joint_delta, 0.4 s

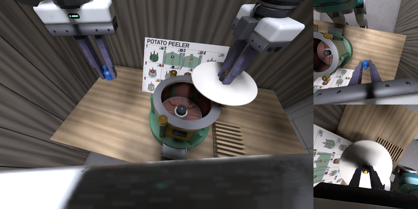R joints 109 54 -84 110 -72 106 -32, 400 -245 286, 0 0 -100, -100 -2 0, 27. L joints 111 35 -85 102 111 -103 -109, 414 136 304, 0 0 -100, -2 100 0, 23. Torso joints 327. Base. Head -3 56. Camera 141 -4 523, 56 -3 -83, -5 -100 0

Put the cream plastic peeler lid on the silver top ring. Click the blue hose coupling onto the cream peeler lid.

R499412512516523477605473 L499501500501499500500477 E500500
